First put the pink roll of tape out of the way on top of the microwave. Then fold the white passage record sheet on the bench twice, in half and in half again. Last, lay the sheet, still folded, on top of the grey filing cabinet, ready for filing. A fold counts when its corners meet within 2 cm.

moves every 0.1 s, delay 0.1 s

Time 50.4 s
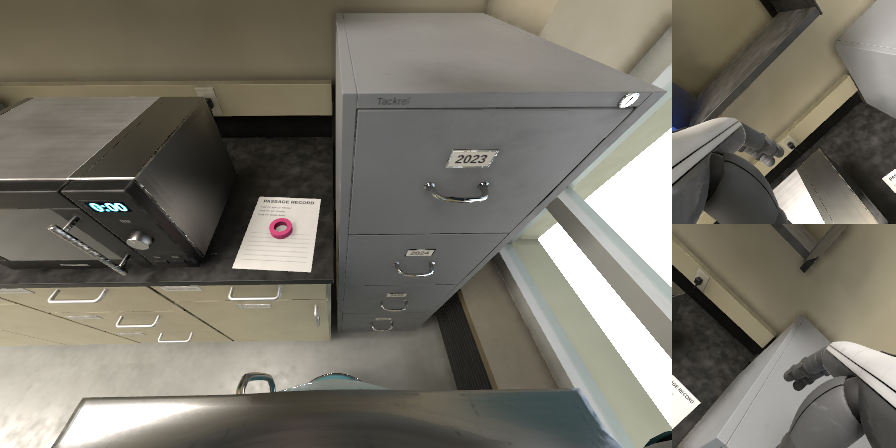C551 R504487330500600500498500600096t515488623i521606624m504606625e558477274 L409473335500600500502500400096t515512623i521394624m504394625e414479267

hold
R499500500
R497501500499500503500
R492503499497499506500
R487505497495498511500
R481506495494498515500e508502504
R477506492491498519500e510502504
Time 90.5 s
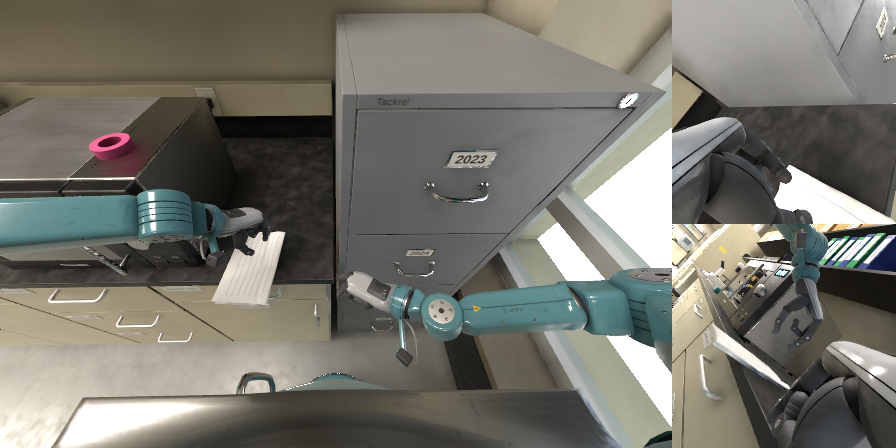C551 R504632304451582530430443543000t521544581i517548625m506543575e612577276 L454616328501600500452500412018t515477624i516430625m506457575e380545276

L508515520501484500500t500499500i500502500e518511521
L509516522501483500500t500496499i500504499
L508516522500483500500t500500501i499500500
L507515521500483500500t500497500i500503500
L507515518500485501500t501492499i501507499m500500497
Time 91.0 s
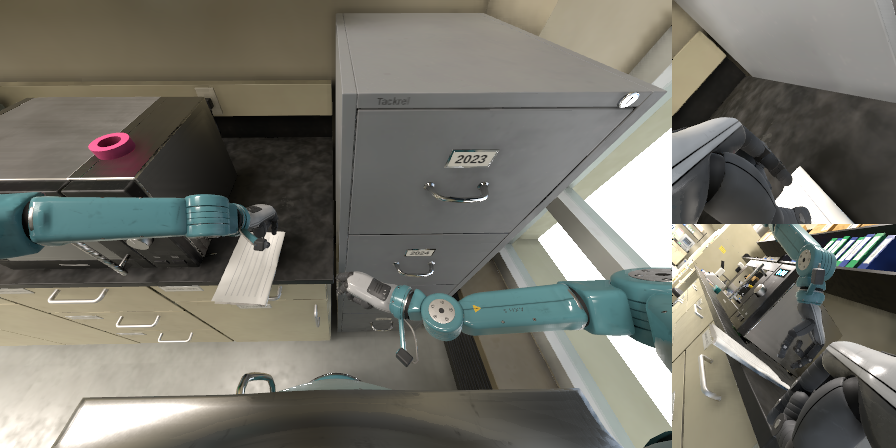C551 R504631304451582530430443543000t521544581i517548625m506543575e612577276 L458624339501600500480500402014t515474624i515432625m506457574e390552286

L505517514501489501500t500501500i500499500m500500501
L503519509501494500500
L501519504i499495501
L500518501500499500500
L500515499
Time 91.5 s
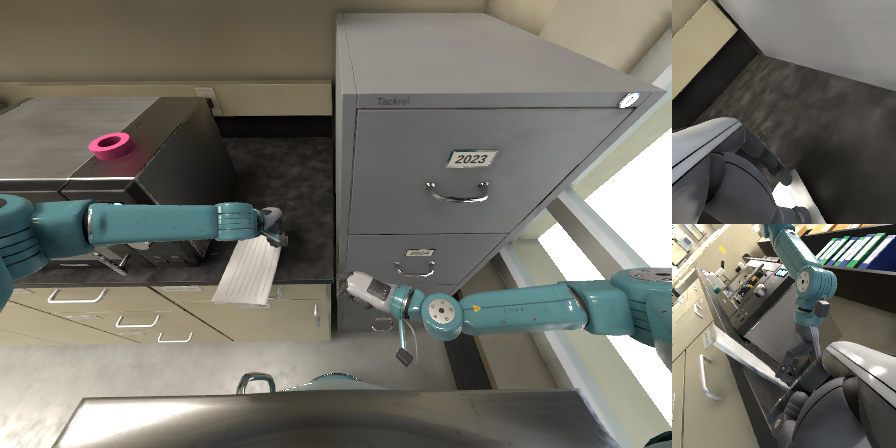C551 R504631304451582530430443543000t521544581i517548625m506543575e612577276 L460633343500600501491501400015t515474624i515432625m507457575e395557289

L501511500e503503501
L500506500
hold
L499499500
L499493499t500501500i500499500
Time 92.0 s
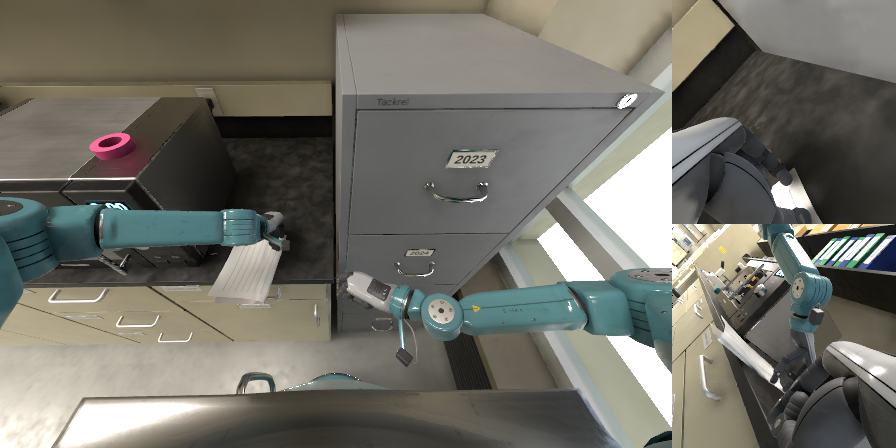C551 R504632304451582530430443543000t521544581i517548625m506543575e611577276 L460636344500600500491500400015t515475624i515432625m507457575e396559290

L499486495
L499483488t500503500i500497500
L498488479t500503500i500497500
L497495472
L497500470t500504500i500496500e489500491
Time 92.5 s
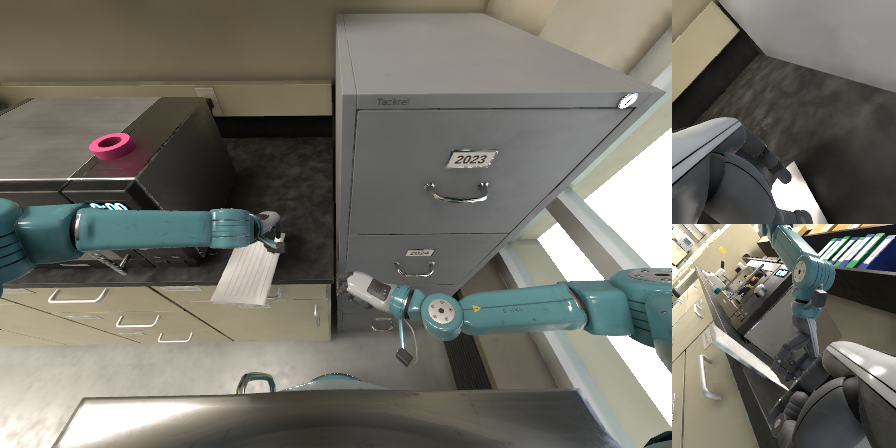C551 R504632304451582530430443543000t521544581i517548625m506543575e611577276 L459630337500600501491501400019t515477624i515429625m507457575e393557287

L497502473
L498509483
L499516492
L500516498
L500512500
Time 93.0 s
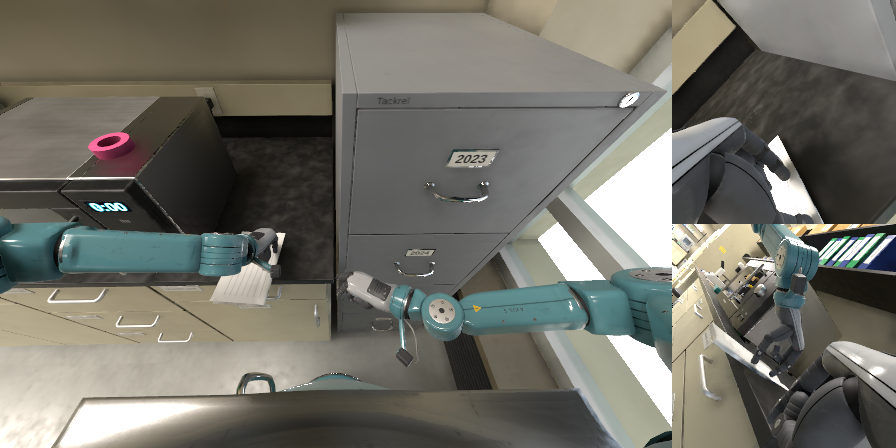C551 R504631304451582530430443543000t521544581i517548625m506543575e612577276 L458635327500600501491501400024t515481624i515425625m507457575e390560284

hold
hold
L500503500500501500500
L500503499500503500500
L500503499500506500500
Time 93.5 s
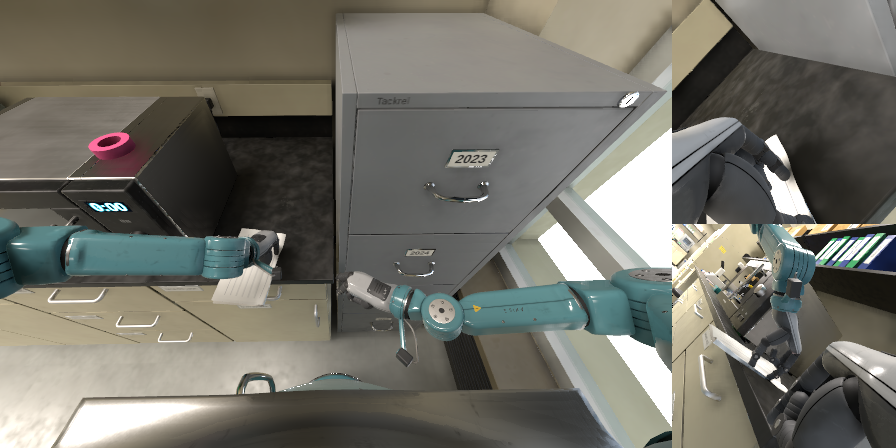C551 R504631304451582530430443543000t521544581i517548625m506543575e612577276 L458636327500600501489501401024t515481624i515425625m507457575e390560284

L500503498500508500500t501501500
L500503498500510500500
L500503498500512500500
L500503497500513500500t500502501e496492498
L500503497500513500500
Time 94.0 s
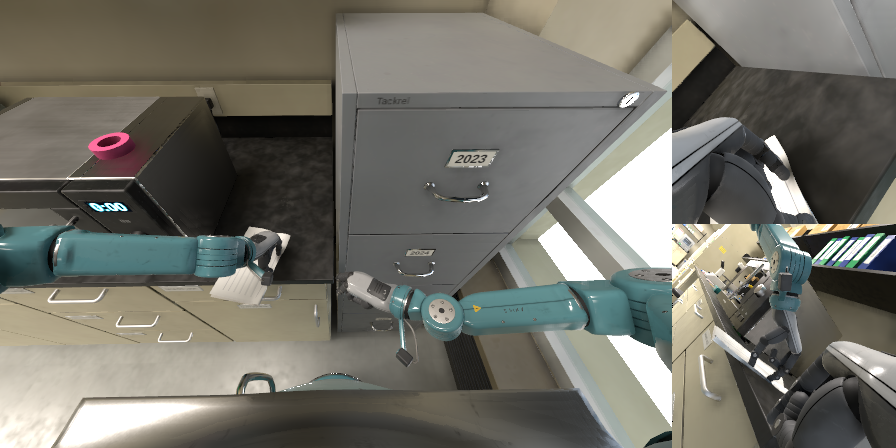C551 R504631304451582530430443543000t521544581i517548625m506543575e612577276 L459636327500600501473501404024t516480624i515425625m507457575e388559282

L500503497500513500500t499502501
L500503497499513500500
L499503498500511500500t498503500
L499503498500509500500t498504500i499501500
L499503499500507500500
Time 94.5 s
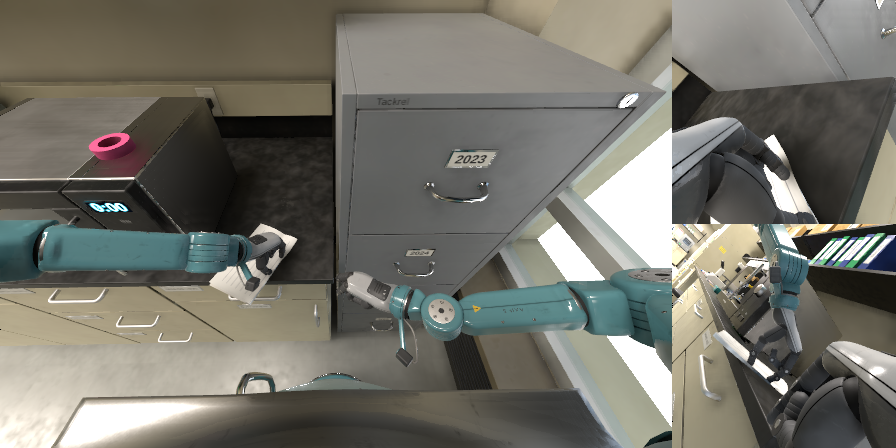C551 R504631304451582530430443543000t521544581i517548625m506543575e611577276 L459636326501600501453501412024t516480624i515425625m507457575e386555282

L499503499500504500500
L499503499500502500500
L499502499
L498498500t498504500i501500500
L498493499
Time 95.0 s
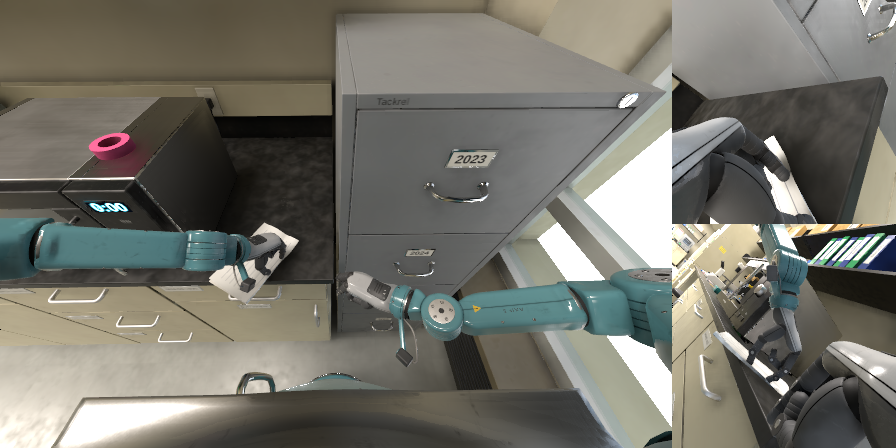C551 R504631304451582530430443543000t521544581i517548625m506543575e612577276 L459636325501600500448501414025t515482624i515426625m507457575e386554281

L498484498501500500500
L495478494502500499500t501500500i500499500
L487479485506500496500t501498500
L479482476511500493500t501499500i500498500
L474483469514500491500i500499500
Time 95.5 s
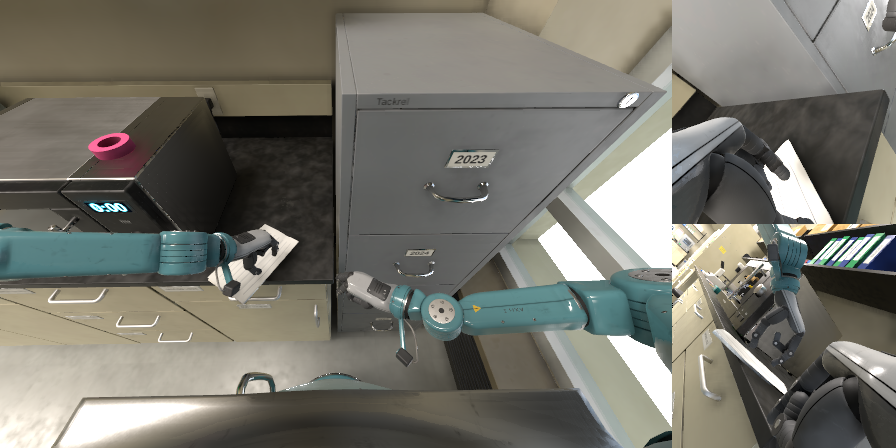C551 R504631304451582530430443543000t521544581i517548625m506543575e611577276 L455627321504600507449508415027t514483624i515425625m507457575e380551275

L473483467515500491500i500499500
L475486469513500492500
L480489475510500494500
L486493483507500495500
L491496490504500497500
